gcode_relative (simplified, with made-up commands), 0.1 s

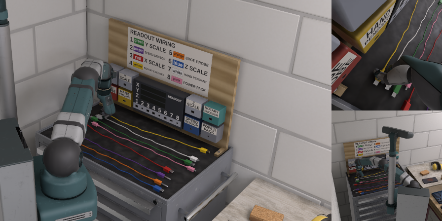R 396 618 8, -20 58 -79, 29 -73 -61, 0, tips 52 48 115, 20 42 118, 5 41 64. Base. Camera -255 -1235 1118, 41 78 -48, 90 -43 6

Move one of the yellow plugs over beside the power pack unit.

G91 G1 X0.0 Y0.1 Z0.5
M100 (thumb) 0.7 -3.7 1.1
M100 (index) 0.3 1.3 0.3
